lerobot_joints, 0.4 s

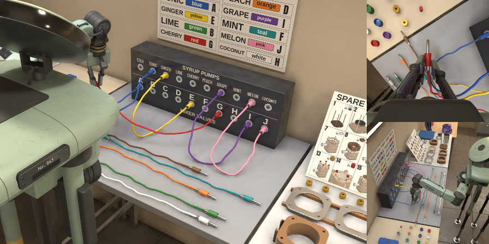R joints -84 111 74 94 -100 -99 -72, 668 312 181, 12 19 -97, 86 -51 0, 15. Torso joints 618. Base. Camera -423 -712 923, 73 43 -52, 53 -85 4
{"j1.pos": -83.8, "j2.pos": 111.3, "j3.pos": 74.5, "j4.pos": 93.6, "j5.pos": -100.2, "j6.pos": -99.3, "j7.pos": -72.4, "grip.pos": 12, "t1.pos": 617.8, "forward.pos": 0.0, "left.pos": 0.0, "turn_left.pos": 0.0}

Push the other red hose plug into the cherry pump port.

{"j1.pos": -74.1, "j2.pos": 113.0, "j3.pos": 72.7, "j4.pos": 91.7, "j5.pos": -102.0, "j6.pos": -99.8, "j7.pos": -64.1, "grip.pos": 0, "t1.pos": 618.5, "forward.pos": 0.0, "left.pos": 0.0, "turn_left.pos": 0.0}
